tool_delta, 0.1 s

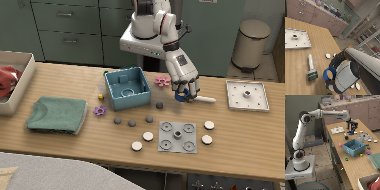R 179 983 982, -1 100 2, 55 2 -84, 52, tips 21 27 177, 34 99 178, 9 101 178, -14 61 80, -31 59 72. Camera 1087, 1 72 70, 100 -1 0

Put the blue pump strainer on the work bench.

R533542511498500492485t501512498i500494499m500493498r500500501l501500500
